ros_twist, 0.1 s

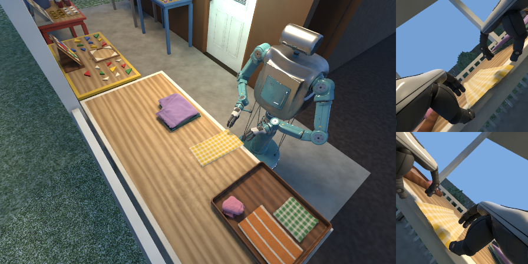R 441 -69 842, 58 20 -79, 75 25 61, 46, tips 15 17 124, 21 77 125, 4 77 125. L 432 84 833, 59 -14 -80, -78 18 -61, 45, tips 15 -17 124, 21 -77 125, 4 -77 125. Base. Camera 1270 560 1970, -41 -49 -77, -80 60 4

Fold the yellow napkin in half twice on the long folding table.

right_twist: {linear: {x: -0.003, y: 0.001, z: -0.101}, angular: {x: 0.12, y: -0.33, z: -0.14}}
right_gripper: {position: 0.046}
right_thumb: {thumb_x: 0.000, thumb_y: 0.000, thumb_z: 0.000}
right_index: {index_x: 0.000, index_y: 0.000, index_z: 0.000}
right_middle: {middle_x: 0.000, middle_y: 0.000, middle_z: 0.000}
left_twist: {linear: {x: 0.017, y: 0.000, z: -0.079}, angular: {x: -0.11, y: -0.39, z: -0.09}}
left_gripper: {position: 0.045}
left_thumb: {thumb_x: 0.000, thumb_y: 0.000, thumb_z: 0.000}
left_index: {index_x: 0.000, index_y: 0.000, index_z: 0.000}
left_middle: {middle_x: 0.000, middle_y: 0.000, middle_z: 0.000}
cmd_vel: {linear: {x: 0.000, y: 0.000}, angular: {z: 0.00}}
